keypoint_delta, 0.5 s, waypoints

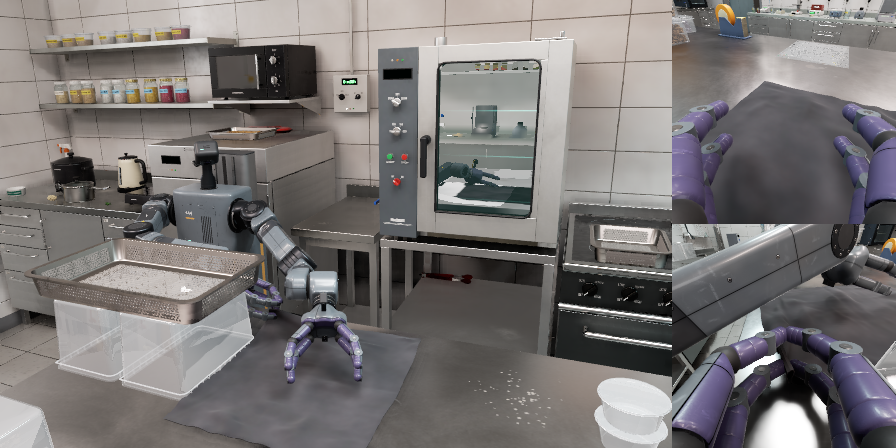R -195 648 1430, 84 28 -46, -48 1 -88, 0, tips 22 -3 176, 22 9 177, -22 13 176, -22 -5 176. L -47 638 1069, 1 35 -94, -100 0 -1, 133, tips 22 77 177, 22 -75 178, -22 -75 178, -22 75 178. Camera 705, -1 27 96, 100 3 0

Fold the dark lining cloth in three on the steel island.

R500500500t500530481i500457471m500457473r500541472 L523491523556504476536505536t500495499i500501498m500504498r500498498
